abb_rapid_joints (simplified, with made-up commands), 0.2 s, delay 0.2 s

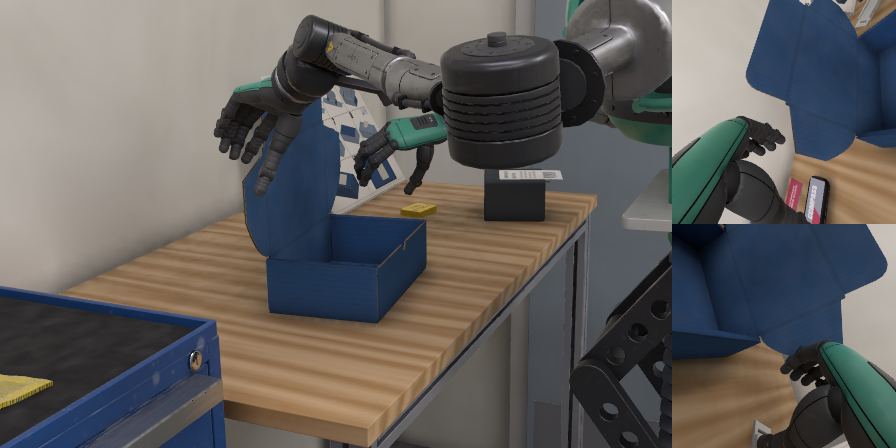R joints 10 47 -21 117 38 -41 -17, 511 -189 114, 51 -6 -86, 61 72 32, 72, tips 15 3 125, 21 90 126, 4 91 126, -13 91 122, -27 91 109. L joints 47 77 -46 123 59 -45 -1, 500 245 228, 42 15 -89, -67 71 -20, 92, tips 15 7 125, 21 -101 126, 4 -100 125, -12 -101 121, -28 -100 104. Torso joints 349. Base. Camera -150 1273 484, 45 -86 -26, -89 -45 -3
T_ROB_R: MoveAbsJ [9.7,47.1,-20.8,117.2,37.9,-41.3,-16.6], v10, fine, tool0;
T_ROB_R: g_MoveTo 72.5;
T_ROB_R: Set_thumb [14.8,3.0,124.8];
T_ROB_R: Set_index [21.0,90.5,125.7];
T_ROB_R: Set_middle [3.6,90.6,125.5];
T_ROB_R: Set_ring [-12.8,91.1,121.9];
T_ROB_R: Set_little [-27.1,90.8,108.6];
T_ROB_L: MoveAbsJ [46.6,76.7,-45.9,123.5,59.0,-45.2,-1.2], v10, fine, tool0;
T_ROB_L: g_MoveTo 92.5;
T_ROB_L: Set_thumb [14.7,7.2,124.5];
T_ROB_L: Set_index [21.3,-100.5,125.6];
T_ROB_L: Set_middle [4.1,-100.1,125.3];
T_ROB_L: Set_ring [-12.5,-100.8,121.4];
T_ROB_L: Set_little [-27.6,-100.3,104.5];
Set_torso [349.4];
Set_base [0.0,0.0,0.0];

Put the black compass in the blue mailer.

T_ROB_R: MoveAbsJ [8.8,34.0,-13.0,113.7,18.8,-56.3,5.7], v300, fine, tool0;
T_ROB_R: Set_thumb [14.9,3.0,124.8];
T_ROB_R: Set_index [21.0,90.6,125.7];
T_ROB_R: Set_middle [3.6,90.7,125.6];
T_ROB_R: Set_ring [-12.8,91.2,121.9];
T_ROB_R: Set_little [-27.4,92.0,108.2];
T_ROB_L: MoveAbsJ [51.2,61.6,-49.1,100.8,51.7,-54.5,11.7], v500, fine, tool0;
T_ROB_L: g_MoveTo 92.1;
T_ROB_L: Set_thumb [14.8,7.2,124.7];
T_ROB_L: Set_index [21.2,-100.3,125.4];
T_ROB_L: Set_middle [4.1,-100.2,125.3];
T_ROB_L: Set_ring [-12.4,-100.6,121.2];
T_ROB_L: Set_little [-27.5,-100.8,104.6];
Set_base [-0.1,0.0,0.0];
